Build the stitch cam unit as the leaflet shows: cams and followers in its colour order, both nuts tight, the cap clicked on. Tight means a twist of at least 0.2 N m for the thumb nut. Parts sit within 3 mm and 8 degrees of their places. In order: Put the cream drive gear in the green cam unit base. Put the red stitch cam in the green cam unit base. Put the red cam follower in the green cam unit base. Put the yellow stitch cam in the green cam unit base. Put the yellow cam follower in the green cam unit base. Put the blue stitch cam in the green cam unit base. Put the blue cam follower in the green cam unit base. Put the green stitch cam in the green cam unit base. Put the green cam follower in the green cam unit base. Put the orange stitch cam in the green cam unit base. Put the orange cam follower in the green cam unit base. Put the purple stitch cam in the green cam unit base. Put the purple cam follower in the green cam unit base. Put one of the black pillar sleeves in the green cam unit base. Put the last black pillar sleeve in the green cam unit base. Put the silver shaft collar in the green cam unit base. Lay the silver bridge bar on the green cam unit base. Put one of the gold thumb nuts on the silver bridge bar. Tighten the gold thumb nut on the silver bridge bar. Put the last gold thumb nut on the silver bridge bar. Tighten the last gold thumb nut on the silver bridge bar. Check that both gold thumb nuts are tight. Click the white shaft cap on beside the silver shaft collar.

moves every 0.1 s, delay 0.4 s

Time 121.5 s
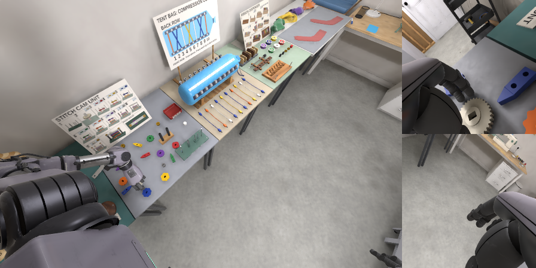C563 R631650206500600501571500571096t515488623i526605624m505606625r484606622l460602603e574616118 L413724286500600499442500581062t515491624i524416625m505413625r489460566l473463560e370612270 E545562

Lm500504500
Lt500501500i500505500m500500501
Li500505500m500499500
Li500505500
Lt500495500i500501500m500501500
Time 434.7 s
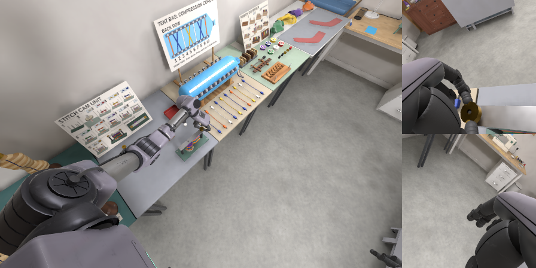C562 R630646213500600501570500571096t515488623i526605624m505606625r484606622l460602603e574612124 L503699366495600498403495524011t515473609i522439609m505455563r488457556l472459551e448636304 E545562

L500501500500519500500
L500501500500519500500
L500501500501519501500
L501501500501517501500
L500501500500511500500
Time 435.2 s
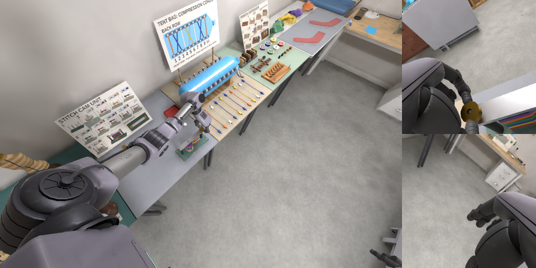C562 R630646213500600501570500571096t515488623i526605624m505606625r484606622l460602603e574612124 L504699366495600500418495557011t516473608i522439608m505455563r488457556l472459551e459628311 E545562

L500501500t499493498i499506499
hold
hold
Lt500497499i500503499
Lt501500500i500500499
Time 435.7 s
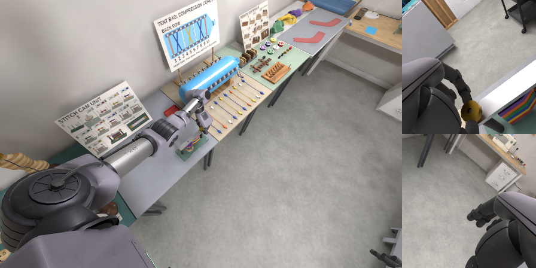C562 R630646213500600501570500571096t515488623i526605624m505606625r484606622l460602603e574612124 L504699366495600502433495574011t516473608i522439608m505455563r488457556l472459551e467620316 E545562

Lt501501500
Li500499500
Lt500502500
Li500499500
Lt500506500i501495501m500500501
Lt500508500i501489501m500501505r500502505l500502504
Lt499507501m500502507r500501505l500501504
Lt499502500m500501507r500500506l500501504
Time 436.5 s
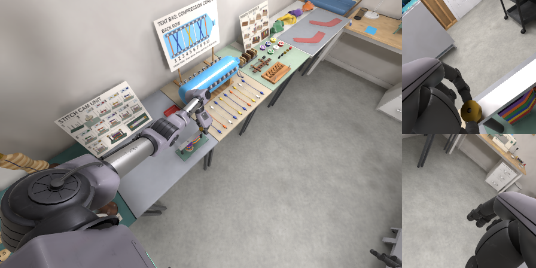C562 R630645213500600501570500571096t515488623i526605624m505606625r484606622l460602603e574612124 L504700366495600502433495574014t516475608i522437608m505455563r488457556l472459551e468620316 E545562

Lm500500506r500501505l500501504
Lr500501504l500501504
Lm500500503r500501503l500501503
Ll500501502
hold
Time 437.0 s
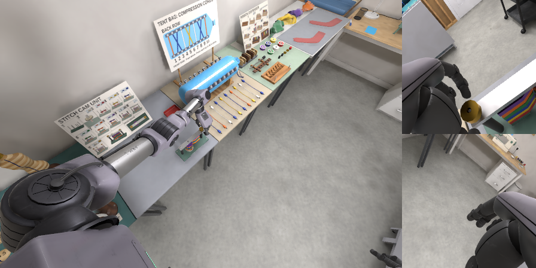C562 R630645213500600501570500571096t515488623i526605624m505606625r484606622l460602603e574612124 L504700366495600502433495574026t515483609i523426609m505457570r488458562l473461555e468620316 E545562

hold
L500497500
L499494500
L499493499
L499493499
L499493499499499499500
L497493499499498498500
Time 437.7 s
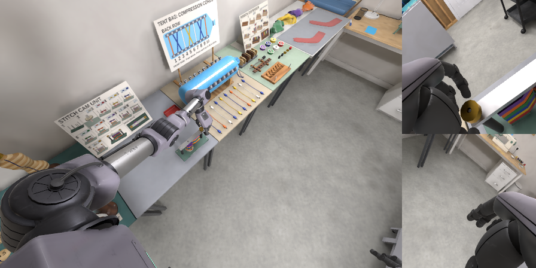C562 R630645213500600501570500571096t515488623i526605624m505606625r484606622l460602603e574612124 L504699366495600502433495574026t515482608i523426609m505457574r489460566l473463559e468620316 E545562

L496494499499497497500
L497493499499496497500
L498495500499497497500
hold
hold
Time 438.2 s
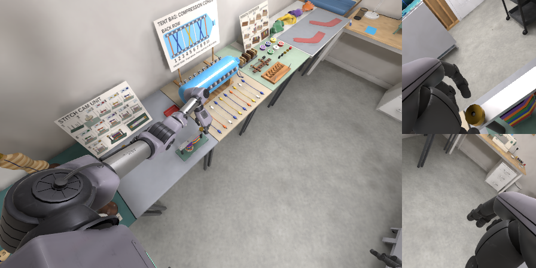C562 R630645213500600501570500571096t515488623i526605624m505606625r484606622l460602603e574612124 L503695365496600501432496573026t515482608i523426609m505457574r489460566l473463559e461625313 E545562

hold
Lt500501504i500497506m500500504
Lt500509512i501487514m500498521
Lt500520515i502476515m500478542
Lt500525510i502477508m500445544
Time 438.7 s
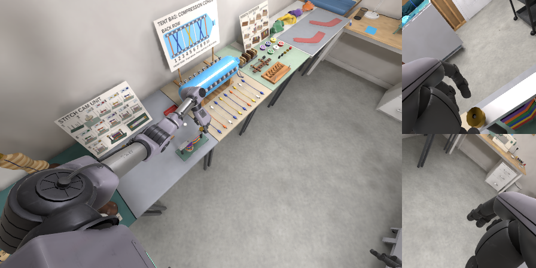C562 R630645213500600501570500571096t515488623i526605624m505606625r484606622l460602603e574612124 L502694365499600500429499571026t515482608i523426609m505457574r489460566l473463559e459627313 E545562

Lt500520503i502484500m500447527
Lm500461507
Lt500505499m500483500
hold
Lm500497500
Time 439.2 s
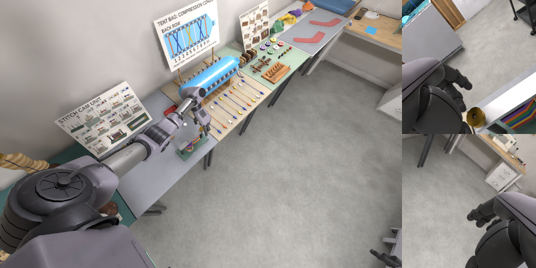C562 R630645213500600501570500571096t515488623i526605624m505606625r484606622l460602603e574612124 L502694365499600500429499571080t515505624i525399626m505421624r489460566l473463559e459627313 E545562

L500500500500499500500t500498501i499506502m500502500
L500500500500493500500t500495502i499509502m500506500
L500500500500486500500t500492501i499512501m500509500
L499501500500477500500t500490501i499511500m500510500
L500500500500469500500t500490500i499509499m500511500
L499500499500466500500t500490500i499509500m500511500
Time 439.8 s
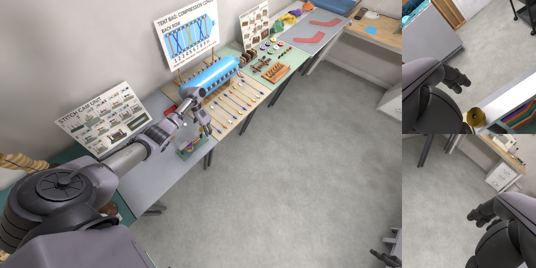C562 R630645213500600501570500571096t515488623i526605624m505606625r484606622l460602603e574612124 L502694365500600500429499571096t515512623i526396625m505395625r489460566l473463559e459627313 E545562

L500500499500465500500t500489500i499509500m500511500
L499500500500465499500t500489500i499510500m500511500
L500500500500465499500t500489500i500504500m500511500
L500500500500465499500t500491500i500504500m500505500
L501501500500464500500t500497500i500503500m500504500
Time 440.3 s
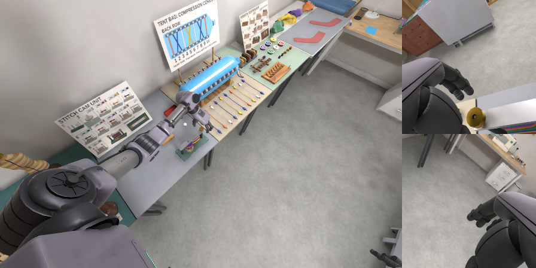C562 R630645213500600501570500571096t515488623i526605624m505606625r484606622l460602603e574612124 L502694365498600500404499530067t515496625i524415626m505412625r489460566l473463559e443637303 E545562

L500501500501465500500t500497500
L500501500501465500500i500503499m500503499
L500501499501465500500t500499500i500501500m500501500
L501500499500465500500t500499500
L501500499500465501500m500499500
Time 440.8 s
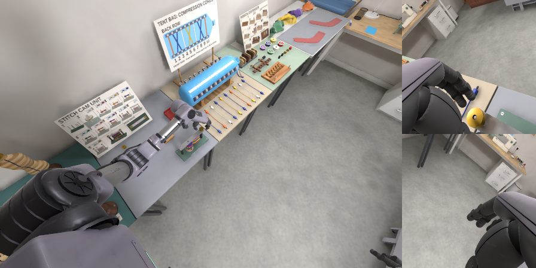C562 R630645213500600501570500571096t515488623i526605624m505606625r484606622l460602603e574612124 L502694365499600498405499468045t515483625i523424626m505424625r489460566l473463559e436644291 E545562

L500501500500465501500
L500501500501465501500
L500501500501465501500
L500501500500465501500
L500501500500465501500
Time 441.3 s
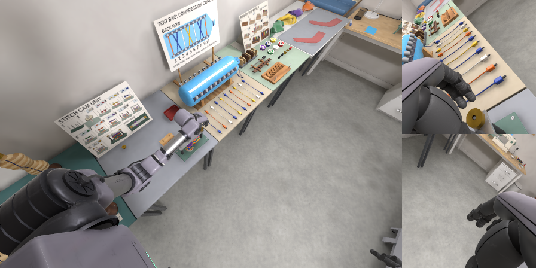C562 R630645213500600501570500571096t515488623i526605624m505606625r484606622l460602603e574612124 L502693365501600498441499419042t515482625i523425626m505425625r489460566l473463559e442649279 E545562

L500500500500465501500
L501500500500465501500
L501500501500465501500
L501500500500464501500
L500501499499465502500
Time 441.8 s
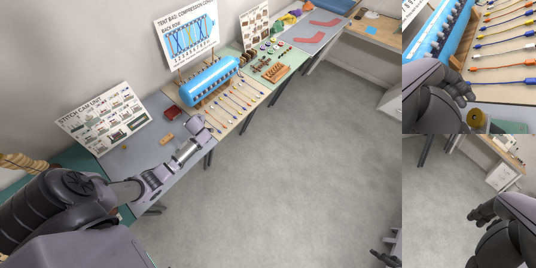C562 R630645213500600501570500571096t515488623i526605624m505606625r484606622l460602603e574612124 L502694365502600499493499400042t515482625i523425626m505425625r489460566l473463559e452650274 E545562

L500500500499465501500
L501499500500472501500
L500500500500480501500
L500503499499489501500
L500503500
